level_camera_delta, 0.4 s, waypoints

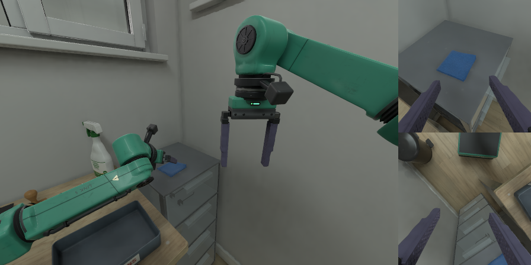R 101 170 292, 0 100 0, -100 0 -2, 80. L -138 298 513, 13 59 80, 99 0 -16, 80. Camera 1322, 0 34 94, 100 0 0

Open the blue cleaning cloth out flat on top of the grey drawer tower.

R496502511505511501494 L499504504
